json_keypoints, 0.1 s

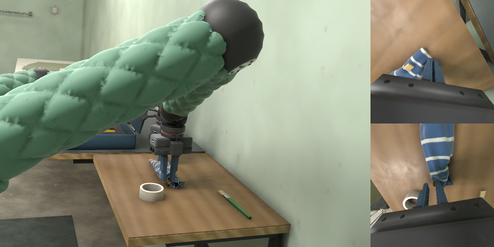R 681 180 36, 0 0 -100, 100 1 0, 17. L 741 370 15, -1 0 -100, 87 50 0, 3. Camera 215 -846 476, 43 87 -24, 90 -41 11
{"right": {"points": [681.2, 179.8, 155.6, 662.7, 179.7, 35.6, 699.9, 179.9, 35.7]}, "left": {"points": [741.9, 369.5, 134.7, 751.1, 375.6, 14.6, 731.2, 364.2, 14.7]}}

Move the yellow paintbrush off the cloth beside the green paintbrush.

{"right": {"points": [686.0, 180.6, 153.0, 667.5, 180.5, 33.0, 704.8, 180.7, 33.0]}, "left": {"points": [741.7, 369.6, 133.6, 752.5, 376.5, 13.6, 729.5, 363.3, 13.7]}}
